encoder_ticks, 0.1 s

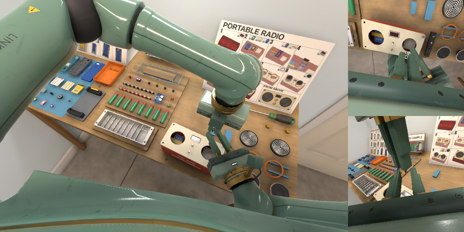R joints 34 46 -100 127 -43 -75 120, 341 -70 182, 88 47 -12, 47 -88 0, 21. L joints 97 0 -107 98 116 -87 105, 350 -65 209, 0 0 -100, -30 -95 0, 8. Torso joints 416. Base. Camera 109 12 638, 52 9 -85, 17 -99 0
2437,2569,911,3494,1556,1192,3415,21,3146,2044,831,3159,3364,1063,3245,8,416,0,0,2048

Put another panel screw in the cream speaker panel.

2411,2596,902,3523,1530,1177,3418,21,3146,2047,831,3162,3363,1063,3245,0,416,0,0,2048
